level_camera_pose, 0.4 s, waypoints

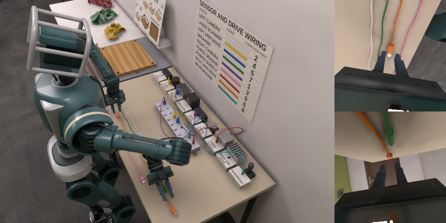R -1 1117 621, 38 51 -77, 89 1 45, 25. L -294 1117 1165, 0 100 2, -90 0 -45, 25. Base. Camera 1167, 0 70 72, 100 0 0
R500779405538551423589501545025 L426779541500600502410500455025 B500500500

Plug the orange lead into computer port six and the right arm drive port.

R504787397539552424588502547025 L425788544500600501412501453025
